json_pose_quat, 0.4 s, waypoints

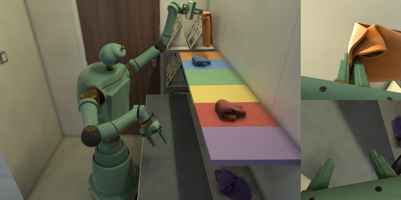R 483 -239 970, 53 0 -85, 85 0 53, 70. L 584 483 1547, 93 33 -17, -16 -6 -98, 8. Base. Camera 775 -1139 1767, -31 82 -49, 94 33 -3
{"right": {"position": [0.483, -0.239, 0.970], "rotation": [0.194, 0.682, 0.678, 0.194], "gripper": 0.070}, "left": {"position": [0.584, 0.483, 1.547], "rotation": [0.525, -0.627, 0.440, -0.371], "gripper": 0.008}, "base": [0.000, 0.000, 0.000]}

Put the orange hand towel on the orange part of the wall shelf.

{"left": {"position": [0.617, 0.541, 1.526], "rotation": [0.532, -0.630, 0.434, -0.363], "gripper": 0.005}}
